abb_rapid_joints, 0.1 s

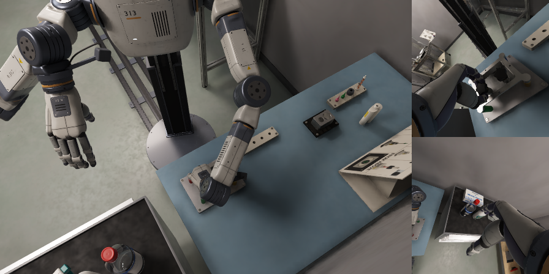R joints 86 32 -45 107 60 -115 53, 543 -154 551, 0 0 -100, 100 0 0, 96, tips 15 -12 123, 21 106 124, 4 106 125, -13 107 122, -28 104 102. L joints 62 13 -79 47 95 -99 -131, 529 105 104, 0 0 -100, 96 27 0, 26, tips 17 -28 124, 25 -68 125, 6 -68 125, -10 -43 56, -22 -42 51. Torso joints 859. Base. Camera 907 81 1156, -47 4 -88, 15 99 -4
T_ROB_R: MoveAbsJ [85.5,32.4,-45.1,106.6,59.7,-115.2,53.4], vmax, fine, tool0;
T_ROB_R: g_MoveTo 96.0;
T_ROB_R: Set_thumb [15.0,-12.0,123.1];
T_ROB_R: Set_index [21.1,105.6,124.2];
T_ROB_R: Set_middle [4.0,106.2,125.3];
T_ROB_R: Set_ring [-12.5,106.7,121.6];
T_ROB_R: Set_little [-28.1,104.4,102.2];
T_ROB_L: MoveAbsJ [62.4,12.5,-78.5,46.9,94.8,-99.5,-130.8], vmax, fine, tool0;
T_ROB_L: g_MoveTo 25.8;
T_ROB_L: Set_thumb [17.0,-27.6,123.7];
T_ROB_L: Set_index [24.6,-68.4,125.2];
T_ROB_L: Set_middle [6.3,-68.3,125.1];
T_ROB_L: Set_ring [-10.1,-43.2,55.5];
T_ROB_L: Set_little [-21.8,-41.6,50.6];
Set_torso [858.9];
Set_base [0.0,0.0,0.0];

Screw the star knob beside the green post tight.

T_ROB_L: MoveAbsJ [62.4,12.2,-78.6,46.7,94.6,-99.6,-130.6], vmax, fine, tool0;
T_ROB_L: g_MoveTo 33.3;
T_ROB_L: Set_thumb [17.0,-22.6,123.7];
T_ROB_L: Set_index [24.6,-73.4,125.2];
T_ROB_L: Set_middle [6.3,-73.3,125.1];
T_ROB_L: Set_ring [-10.2,-43.5,55.3];
T_ROB_L: Set_little [-21.3,-41.5,50.6];
Set_base [0.0,-0.1,0.0];
